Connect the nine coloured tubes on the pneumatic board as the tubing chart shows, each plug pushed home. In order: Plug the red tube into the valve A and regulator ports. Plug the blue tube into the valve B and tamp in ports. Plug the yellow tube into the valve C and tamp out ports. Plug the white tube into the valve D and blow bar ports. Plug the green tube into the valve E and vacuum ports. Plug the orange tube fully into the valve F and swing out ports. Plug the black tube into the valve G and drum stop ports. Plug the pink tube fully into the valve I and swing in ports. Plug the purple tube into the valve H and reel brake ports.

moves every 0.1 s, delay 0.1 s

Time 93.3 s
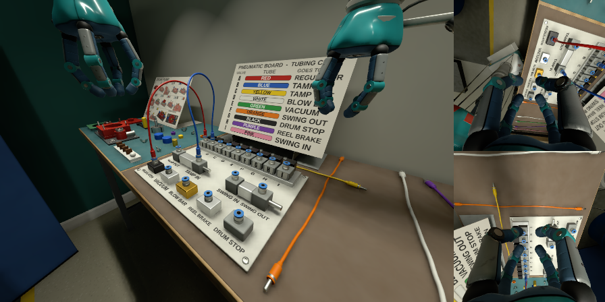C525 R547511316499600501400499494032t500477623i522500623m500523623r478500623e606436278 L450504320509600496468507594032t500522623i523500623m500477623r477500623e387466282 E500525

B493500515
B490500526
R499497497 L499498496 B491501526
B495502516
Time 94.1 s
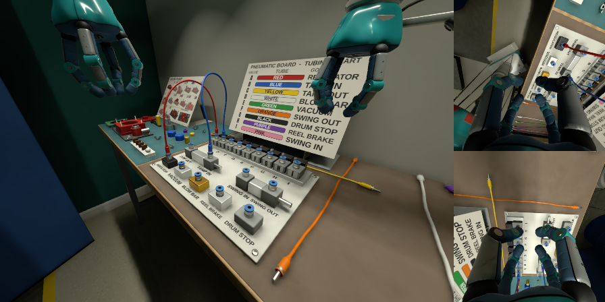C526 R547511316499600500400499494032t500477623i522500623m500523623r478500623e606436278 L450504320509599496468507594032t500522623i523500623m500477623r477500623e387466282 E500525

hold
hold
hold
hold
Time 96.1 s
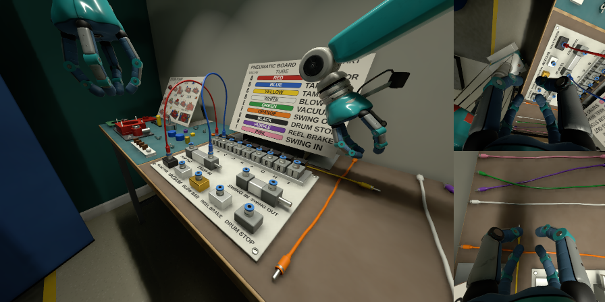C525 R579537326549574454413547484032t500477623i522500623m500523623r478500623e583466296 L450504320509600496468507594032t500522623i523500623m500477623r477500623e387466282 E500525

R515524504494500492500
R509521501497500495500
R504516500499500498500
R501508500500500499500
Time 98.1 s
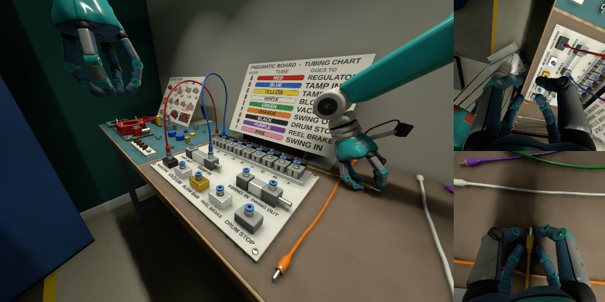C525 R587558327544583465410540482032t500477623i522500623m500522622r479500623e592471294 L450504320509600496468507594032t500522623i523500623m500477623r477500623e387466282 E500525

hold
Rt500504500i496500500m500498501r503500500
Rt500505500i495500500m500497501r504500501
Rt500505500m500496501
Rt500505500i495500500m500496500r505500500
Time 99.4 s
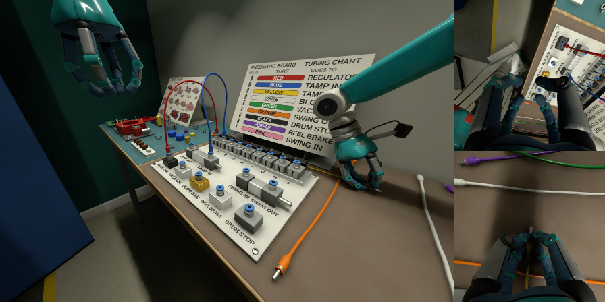C525 R586558327544583465410540482011t500493624i509500624m500517623r484500624e592471294 L450504320509600496468507594032t500522623i523500623m500477623r477500623e387466282 E500525

Rt500503498i494500497m500495498r506500498
Rt500506496i490500494m500490496r511500496
Rt500507495i489500493m500488495r512500495
Rt500508496i488500493r511500495
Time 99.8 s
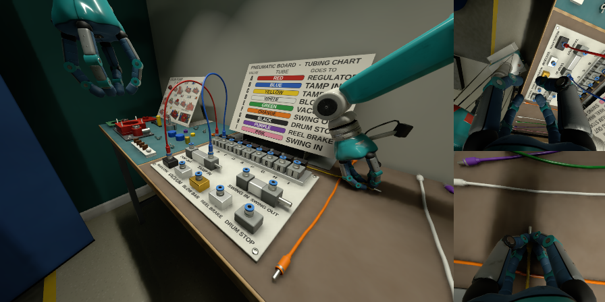C525 R586558326544583465410540482007t500495623i508500624m500515623r486500623e592471294 L450504320509600496468507594032t500522623i523500623m500477623r477500623e387466282 E500525

Rt500508496i487500493m500488495r512500495
Rt500509496i486500492m500487494r513500494
Rt500509495i485500491m500486493r515500493
Rt500510494i483500490m500485492r516500492
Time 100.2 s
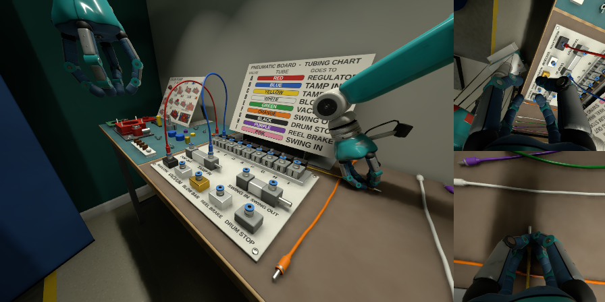C525 R586558327544583465410540482006t500496623i507500624m500515623r487500623e592471294 L450504320509600496468507594032t500522623i523500623m500477623r477500623e387466282 E500525

Rt500510493i482500489m500483491r517500491
R500497499t500511493i481500488m500482490r517500490
R500493499
R500485499499501500500m500482490r518500490
R500478499499501499500t500511492i480500486m500481489r519500489
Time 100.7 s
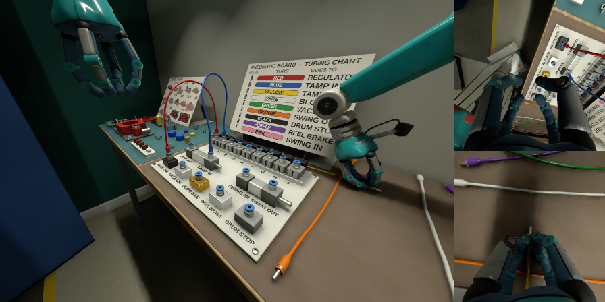C525 R586556326544583465410540482004t500497622i507500624m500514623r487500623e592469294 L450504320509600496468507594032t500522623i523500623m500477623r477500623e387466282 E500525

R500469498498502497500t500512492i478500485m500480488r520500488e498481499
R500462498497504496500t500513491i477500484m500479487r521500487
R501458498496505496500t500513491i476500483m500477486r522500486
R502457498496505496500
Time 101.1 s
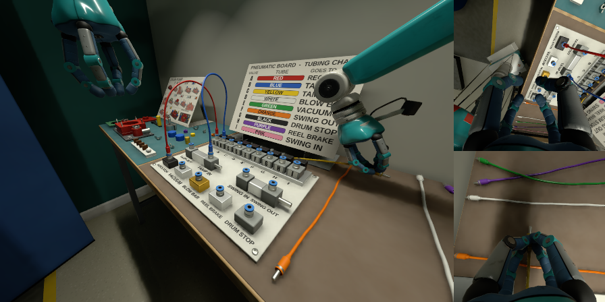C525 R586543326546580460411543484003t500497621i507500623m500514623r488500623e592461293 L450504320509600496468507594032t500522623i523500623m500477623r477500623e387466282 E500525

R502457498496505496500
R501460498496505496500m500478487e495483498
R501469499497503497500t500513492
R501479499498502498500
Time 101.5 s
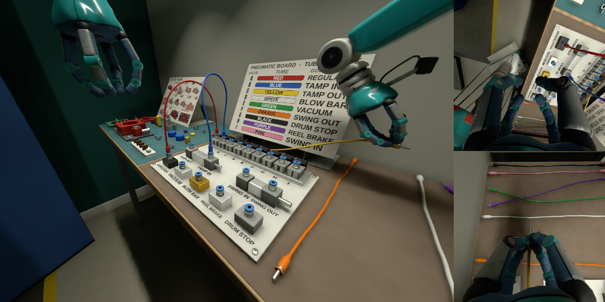C525 R587525326547575453413547488003t500498621i507500623m500513623r488500623e591454292 L450504320509600496468507594032t500522623i523500623m500477623r477500623e387466282 E500525

R501489499
R500495499
R500498499500500499500m501478487
Rm501478487
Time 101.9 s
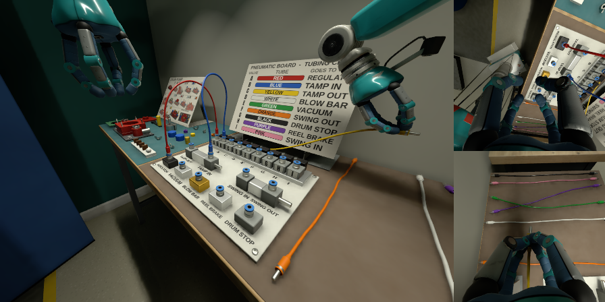C525 R587521325547573451413548488002t500498621i507500623m500513623r488500623e591453292 L450504320509600496468507594032t500522623i523500623m500477623r477500623e387466282 E500525

R500499499
B500500497
Rr521501486 B499500490
Rr521501486 B499500478
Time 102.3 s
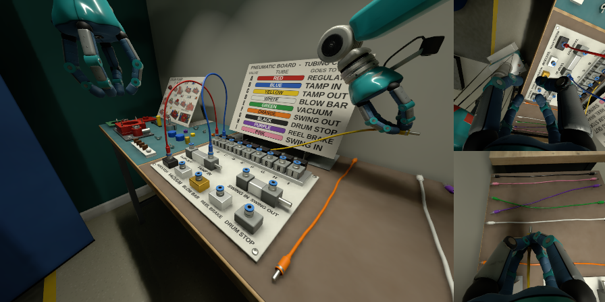C525 R587521325548573451413549488002t500498621i507500623m500513623r488500623e591453291 L450504320509599496468507594032t500522623i523500623m500477623r477500623e387466282 E500525

R501498497r521501486 L501498498 B498499466
Rm501478487r521501487 B498498455
R501499499m501478487r521501487 B497497446
R501499500m501478486r521501486 L501499501 B497495439
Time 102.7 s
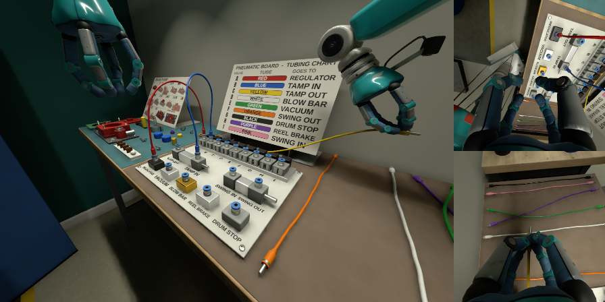C525 R587521325548573451413549488002t500498621i507500623m500513623r488500623e592453290 L450504320509600496468507594032t500522623i523500623m500477623r477500623e389467285 E500525

Rm501478486r521501486 B497493432
R501498499m501478486r521501486 B497491426
Rm501478487r521501487 B496488422
Rm501478487r521501487 B495486422
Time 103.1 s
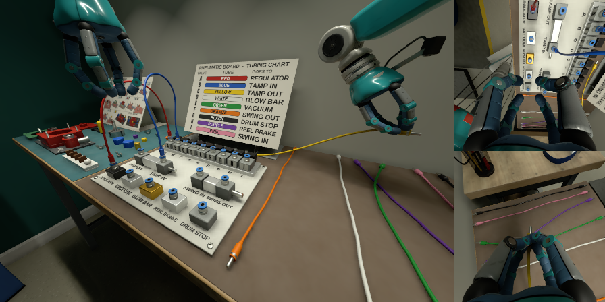C525 R588521325548573451413549488002t500498621i507500623m500513623r488500623e593453289 L450504320509599496468507594032t500522623i523500623m500477623r477500623e389467286 E500525

Rm501478487r521501487 B495483424
Rm501478486r521501486 L500499499 B495480425
R501499500m501478486r521501486 B495477432
Rm501478486r521501486 B494474439
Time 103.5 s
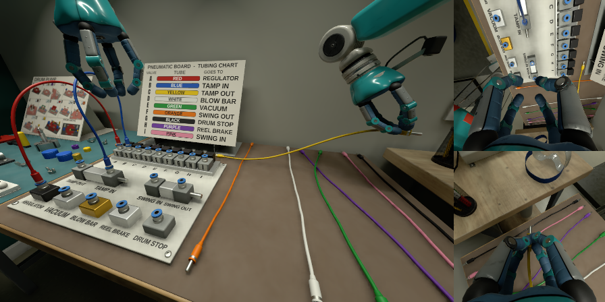C525 R588521325548573451413549488002t500498621i507500623m500513623r488500623e593453289 L451504320509600496468507594032t500522623i523500623m500477623r477500623e389467285 E500525

Rm501478487r521501487 L499498499 B494471446
Rm501478487r521501487 B495469453
Rm501478486r521501486 B495466464
R500499501m501478486r521501486 B495464479
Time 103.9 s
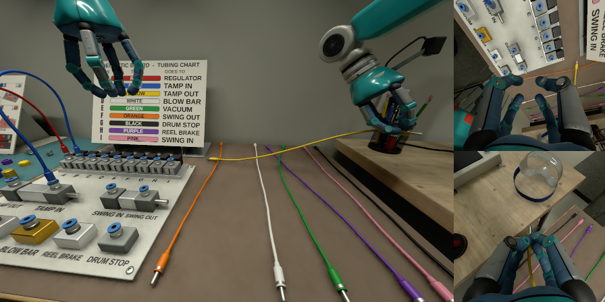C525 R588521325548573451413549488002t500498621i507500623m500513623r488500623e592453291 L451504320509600496468507594032t500522623i523500623m500477623r477500623e388467283 E500525

Rm501478486r521501486 B495463487
Rm501478486r521501486 L499497496
R501499499m501478486r521501486
Rm501478486r521501486
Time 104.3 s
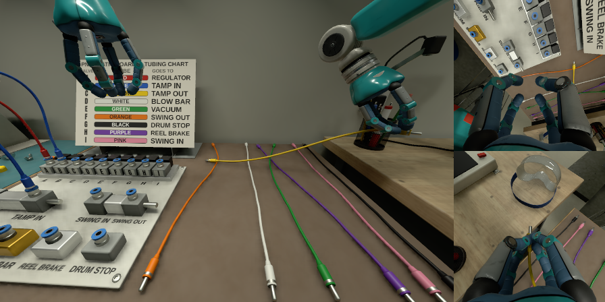C525 R588521325548573451413549488002t500498621i507500623m500513623r488500623e591453292 L450504320509600496468507594032t500522623i523500623m500477623r477500623e387466282 E500525

R499499500m501478487r521501487
Rm501478487r521501487
Rm501478486r521501486
Rm501478486r521501486
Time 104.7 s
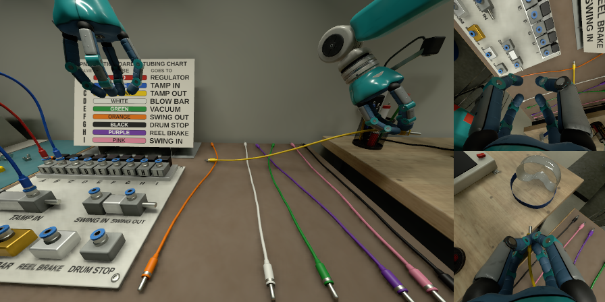C525 R588521325548573451413549488002t500498621i507500623m500513623r488500623e591453291 L451504320509600496468507594032t500522623i523500623m500477623r477500623e387466282 E500525

Rm501478486r521501486 L499499499
Rm501478486r521502486
Rm502478486r521502486
R498499496500501500500m502478486r521502486 L502499500501500501500 B500500500
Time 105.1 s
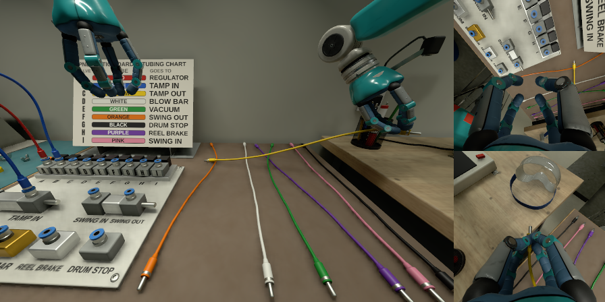C525 R588521325548573451413549488002t500498621i507500623m500513623r488500623e591453292 L450504320509600496468507594032t500522623i523500623m500477623r477500623e387466282 E500525

R495500489500503500500m502478486r521502486 L506500503502501503500
R491501481501507500500m502478486r521502486 L512502506504503506500
R485502469502510501500m502478486r521502486 L518502508507505510500
R481502461502513501500m502478486r521502486 L522503510510506512500
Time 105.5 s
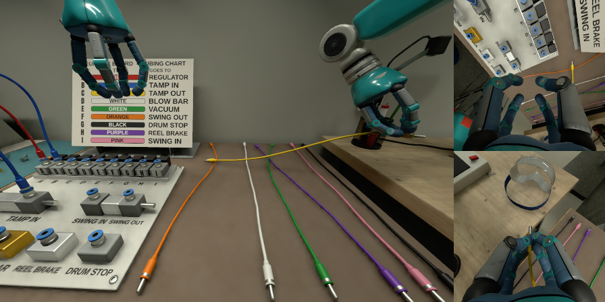C525 R584522319544573448413549495002t500498621i507500623m500513623r488500623e595451289 L454505322502600500470501595032t500522623i523500623m500477623r477500623e394465285 E500525

R479504459501515501500m502478486r521502486e514490491 L524505514511506513500
R478505458501516501500m502478486r521502486e513490491 L525507515510506514500
R477505457502516501500m502478486r521502486e514491491 L525506514510506514500e539488510
R477504455502515501500m502478486r521502486e514493491 L525505513511507514500e538483507
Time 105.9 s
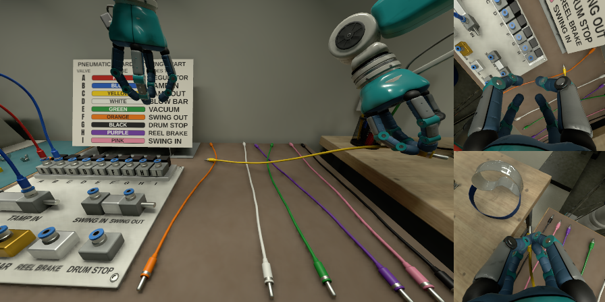C525 R575525301531575442413548515002t500498621i507500623m500513623r488500623e601447286 L464508329483597515481482597032t500522623i523500623m500477623r477500623e409462292 E500525

R477504455501515501500m502478486r521502486e513494491 L525504513511507514500
R477504456501516502500m502478486r521502486e513495491 L525505514511507513500
R478504456502516501500m502478486r521502486e512495491 L525506515511506513500
R479504456502515501500m502478486r521502487e512496491 L526506514511506514500
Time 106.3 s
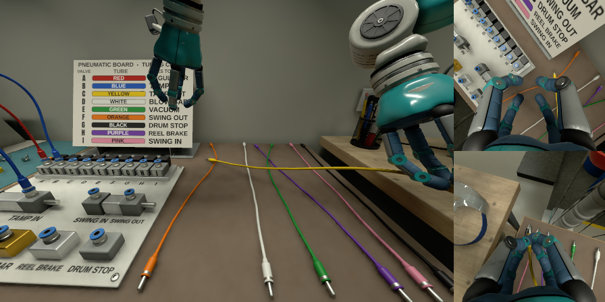C525 R565528282516577438419546536002t500498621i507500623m500513623r488500623e606444282 L474511336466588532497464593032t500522623i523500623m500477623r477500623e427459294 E500525

R479506456502515501500m502478486r521502487e509498493 L525507513510507514500
R483510461502514501500m502478486r521502487e508499495 L522511511509506511500
R489516468504510501500m502478486r521502487e505502498 L516519509507504508500
R495522474506506501500m502478486r521502487e502505501 L510526506505503505500
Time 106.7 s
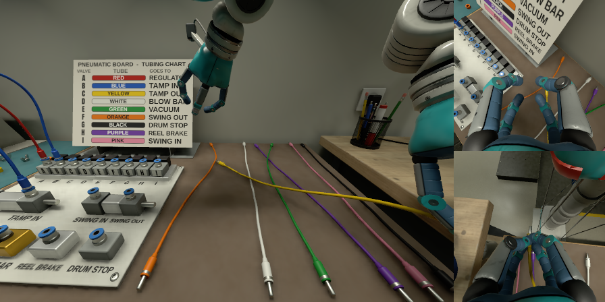C525 R557532265503580439427543553002t500498621i507500623m500513623r488500623e609444280 L484515343454575547512453587032t500522623i523500623m500477623r477500623e442462294 E500525

R501528480507503501500t500511493i478500485m502480488r519502488e500508504 L505532502502502503500
R504527486507501500500t500512492i476500483m502478486r521502487 L502531499
R503520490506500500500m502478486r521502487 L500523498
R502512494t500510493i479500486m502481488r519502489 L499513499
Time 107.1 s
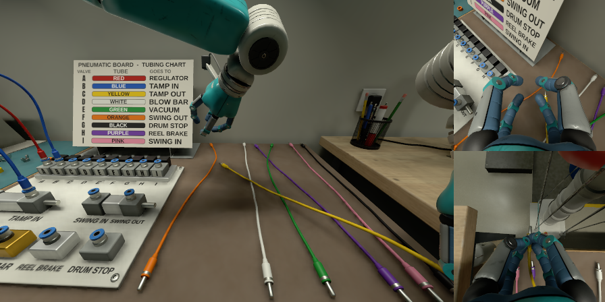C525 R557544257500585448429537560002t500498621i507500623m500513623r488500623e608447282 L486529344451572550516451586032t500522623i523500623m500477623r477500623e446470294 E500525

R501504497t500508495i482500489m502484491r515502492 L499504499
R500500499501500500500m502484491r515502492
R500498500m502484491r515502492 L500498499
Rm502484491r515502492
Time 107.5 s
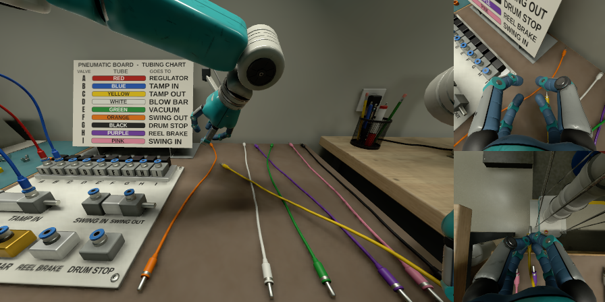C525 R557546256500586449429536561002t500498622i507500624m500513623r488500623e608448283 L486532344452572550516451586032t500522623i523500623m500477623r477500623e446471294 E500525

Rm502484491r515502492
Rm502484491r515502492
Rm502484491r515502492
Rm502484491r515502492
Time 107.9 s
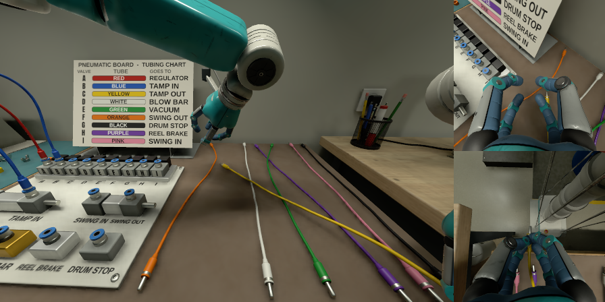C525 R557546256500586449429536561002t500498622i507500624m500513623r488500623e608448283 L486532344452572550516451586032t500522623i523500623m500477623r477500623e446471294 E500525

Rm502484491r515502492
Rm502484491r515502492 L501498499
R500499500m502484491r515502492 L499498499 B500500499
R499499501m502484491r515502492 L497498499500499500500 B499500496
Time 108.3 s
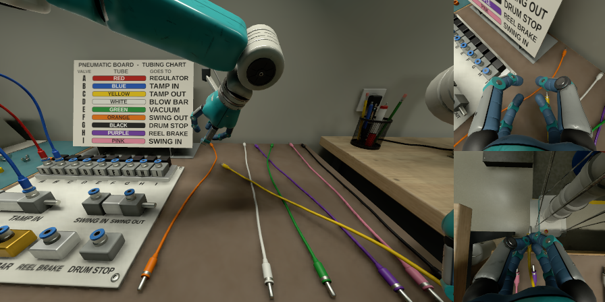C525 R557546257500586449429536561002t500498622i507500624m500513623r488500623e608448283 L486532344452572550516451586032t500522623i523500623m500477623r477500623e446471294 E500525

R498498502m502484491r515502492 L496498500 B499500491
R498498502500499500500m502484491r515502492 L496498500501499500500 B499500485
R499499502m502484491r515502492 L496498500501499500500 B498500481
R498499503500498500500m502484491r515502492 L494498500500498500500 B497499479
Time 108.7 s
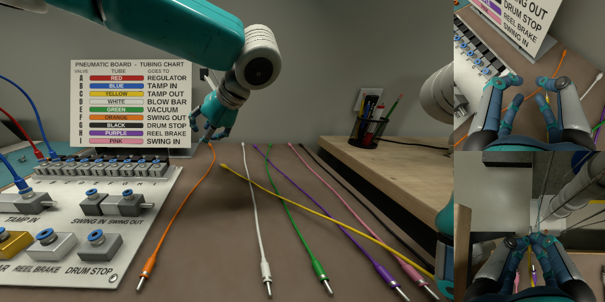C525 R557546258500586449429536560002t500498622i507500624m500513623r488500623e608448282 L484532344451572550515451586032t500522623i523500623m500477623r477500623e445471294 E500525

R497498506m502484491r515502492 L490498500500498500500 B497498477
R496498508500497500500m502484491r515502492 L487499500500497500500 B497497476
R495499509500496500500m502484491r515502492 L484499500500496500500 B497497476
R494499510500496500500m502484491r515502492 L483499499500496500500 B497496475
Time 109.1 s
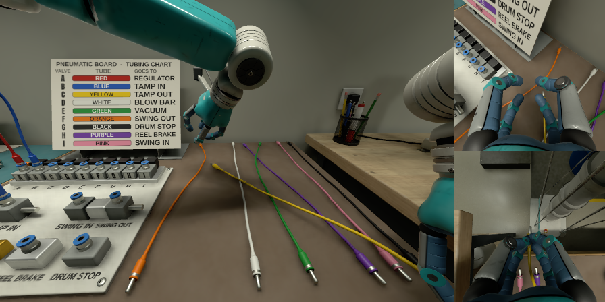C525 R555546261502586449426536557002t500498622i507500624m500513623r488500623e605449283 L479531345449572548511451586032t500522623i523500623m500477623r477500623e442471295 E500525

R494499509500496500500m502484491r515503492 L483498499500496500500 B497495476
R494499509501496500500m502484491r515503491 L483498498500496500500 B497494477
R494499508501496500500m503484491r515503491 L484499498500496500500 B498493479
R494499508500496500500r516500491 L485499498500497500500 B498492480
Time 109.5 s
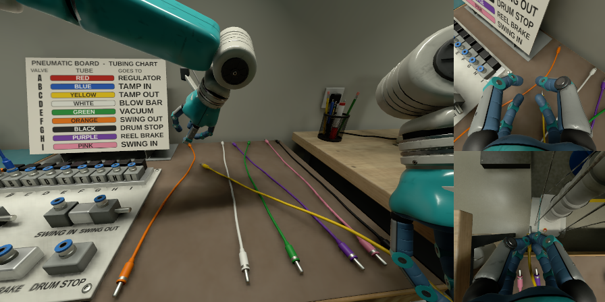C525 R553546265505586450423536553002t500498622i507500624m500513623r488500623e602450286 L472531344446572545506451587032t500522623i523500623m500477623r477500623e436471296 E500525

R495499507500497500500 L486498498500497500500 B498491484
R496498505500497500500 L487498497500497500500 B499491486
R497498503 L490498496500497500500 B500490490
R497499504500498500500 L492499497500497500500
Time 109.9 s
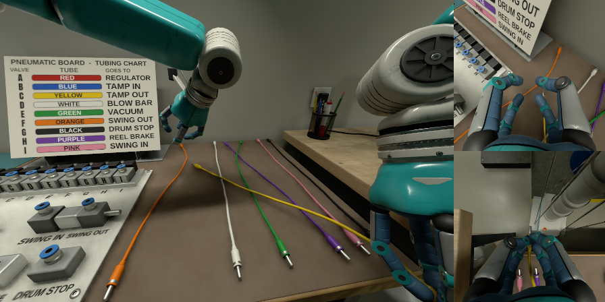C525 R551546268508586450420536549002t500498622i507500624m500513623r488500623e599451288 L466531343445572542502451587032t500522623i523500623m500477623r477500623e431470296 E500525

R497499503500498500500 L493499497
R497499501 L493498497500499500500
R498499501501499500500 L495498498500499500500
L498499499
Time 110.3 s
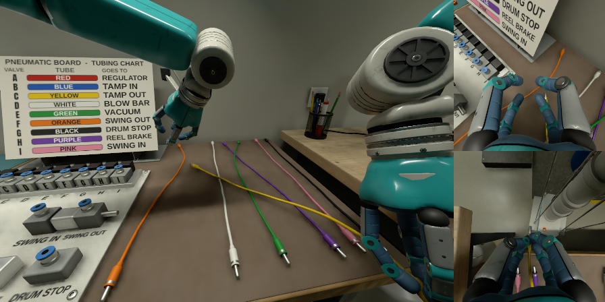C525 R549546270509586450419536547002t500498622i507500624m500513623r488500623e598451289 L463531343443572541500451587032t500522623i523500623m500477623r477500623e429470296 E500525

L499499499
R500499499500500500500
hold
hold
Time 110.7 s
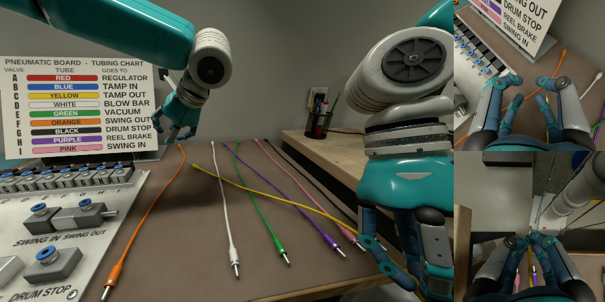C525 R549546270509586451419535547002t500498622i507500624m500513623r488500623e597451289 L462531342443572540499451587032t500522623i523500623m500477623r477500623e429470296 E500525

B500500500
L502501500
L505505501501500501500
L510513505502500502500
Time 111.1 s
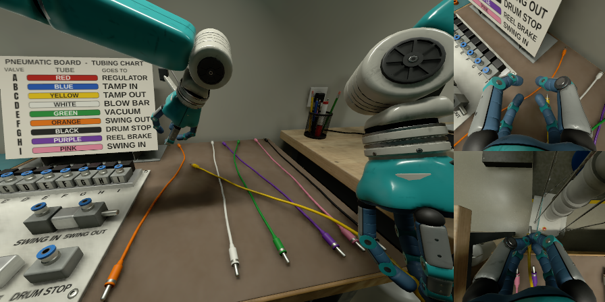C525 R549546270509586451419535547002t500498622i507500624m500513623r488500623e598451289 L463532343443572540500451587032t500522623i523500623m500477623r477500623e430471296 E500525

L516521509502501503500
L519525510503501504500
L520526510503501504500
L518523509503501503500
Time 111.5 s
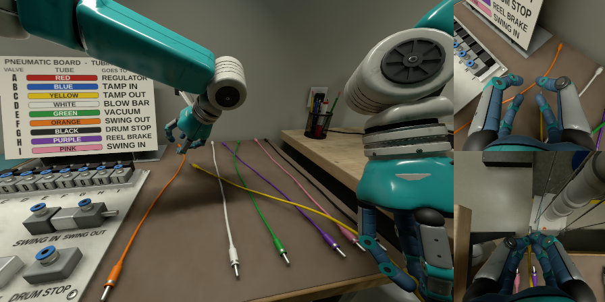C525 R549546270509586451419536547002t500498622i507500624m500513623r488500623e597451289 L470542347440567543503448585032t500522623i523500623m500477623r477500623e443480294 E500525

L514517507503501502500
L508509504
hold
L501499499500500500500
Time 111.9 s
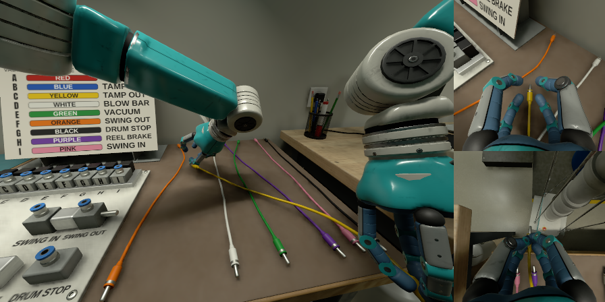C525 R549546270509586451419535547002t500498622i507500624m500513623r488500623e597451289 L475549350438564545505446584032t500522623i523500623m500477623r477500623e450485292 E500525

L500499499
hold
L500500499499501499500
L499503499497502497500
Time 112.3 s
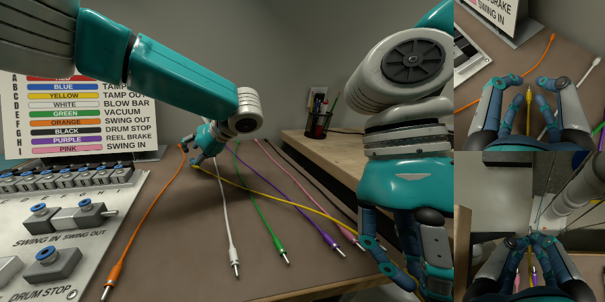C525 R549546270509586451419535547002t500498622i507500624m500513623r488500623e597451289 L475549350439565545505446584032t500522623i523500623m500477623r477500623e450486292 E500525

L499507500496503494500
L498510500495504493500
L499510499495503494500
L500510499
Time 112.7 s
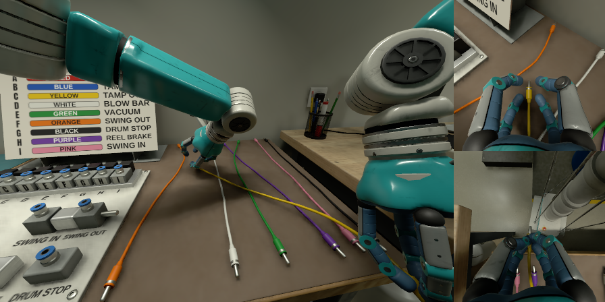C525 R549546270509586451419535547002t500498622i507500624m500513623r488500623e598451289 L474554350446572543505451587032t500522623i523500623m500477623r477500623e445487293 E500525

L501509500
L500508500500501500500
L500505499
hold
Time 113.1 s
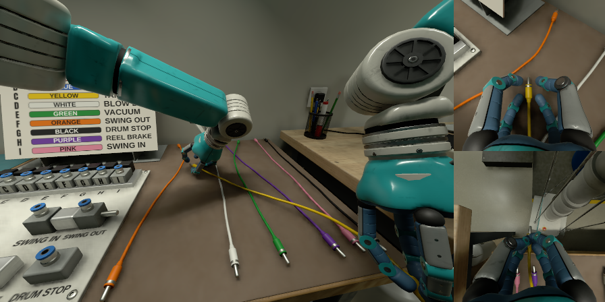C525 R549546270509586451419535547002t500498622i507500624m500513623r488500623e597451289 L475558350448574543505452588031t500522623i523500623m500478623r478500623e446489293 E500525

L499502499
Lr499500501
hold
Lt500495500i495500500m500503501r503500501
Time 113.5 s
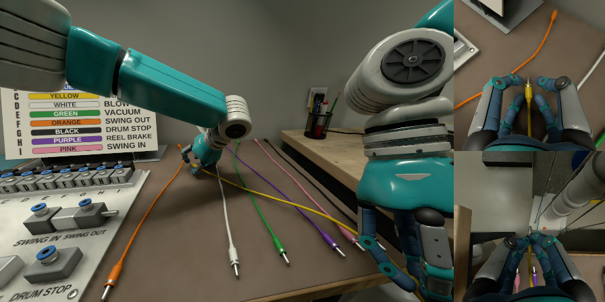C525 R549547270509586451419535547002t500498622i507500624m500513623r488500623e597451289 L475558350448574543505452588030t500522623i523500623m500479622r479500622e446489293 E500525

hold
Lm500504500r504500500
Lt500495500i495500500m500504500r504500500
Lt500496500i495500500m500504500r504500500
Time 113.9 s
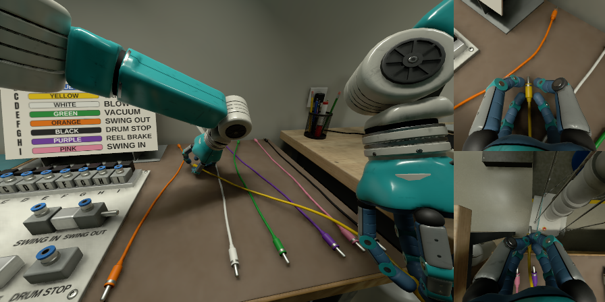C525 R549547270509586451419535547002t500498622i507500624m500513623r488500623e597451289 L475558350448574543505452588022t500518623i518500623m500482623r482500623e446489293 E500525

Lt500495500i495500500m500501501r501500501
Lt500495500i495500500m500498500r498500500
Lt500495500i495500500m500498500r498500500
Lt500495500i495500500
